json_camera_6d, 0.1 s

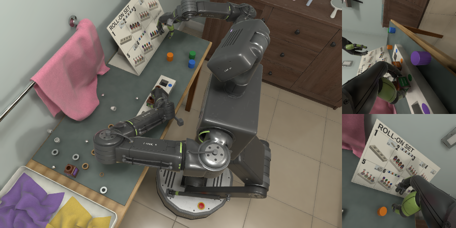R -27 -400 1206, -6 50 87, -77 -57 28, 33, tips 15 23 124, 23 71 125, 6 71 125, -10 41 66, -21 39 60. L -88 -59 1163, -63 14 76, -40 78 -48, 31, tips 15 -23 124, 24 -69 125, 6 -69 125, -10 -43 56, -22 -42 51. Base. Camera 1836, 6 -49 -87
{"right": {"position": [-0.027, -0.400, 1.206], "rotation": [-0.634, 0.652, -0.416, -0.771, -0.574, 0.276], "gripper": 0.033, "thumb": [0.015, 0.023, 0.124], "index": [0.023, 0.071, 0.125], "middle": [0.006, 0.071, 0.125], "ring": [-0.010, 0.041, 0.066], "little": [-0.021, 0.039, 0.060]}, "left": {"position": [-0.088, -0.059, 1.163], "rotation": [0.663, 0.608, 0.437, -0.402, 0.782, -0.476], "gripper": 0.031, "thumb": [0.015, -0.023, 0.124], "index": [0.024, -0.069, 0.125], "middle": [0.006, -0.069, 0.125], "ring": [-0.010, -0.043, 0.056], "little": [-0.022, -0.042, 0.051]}, "base": [0.000, 0.000, 0.000]}

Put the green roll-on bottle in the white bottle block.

{"right": {"position": [-0.027, -0.400, 1.206], "rotation": [-0.634, 0.652, -0.416, -0.771, -0.574, 0.276], "gripper": 0.033, "thumb": [0.015, 0.023, 0.124], "index": [0.024, 0.070, 0.125], "middle": [0.006, 0.071, 0.126], "ring": [-0.010, 0.041, 0.065], "little": [-0.021, 0.039, 0.059]}, "left": {"position": [-0.088, -0.058, 1.165], "rotation": [0.663, 0.607, 0.438, -0.402, 0.782, -0.476], "gripper": 0.017, "thumb": [0.020, -0.065, 0.106], "index": [0.021, -0.047, 0.118], "middle": [0.005, -0.049, 0.116], "ring": [-0.010, -0.043, 0.055], "little": [-0.021, -0.041, 0.052]}, "base": [0.000, 0.000, 0.000]}
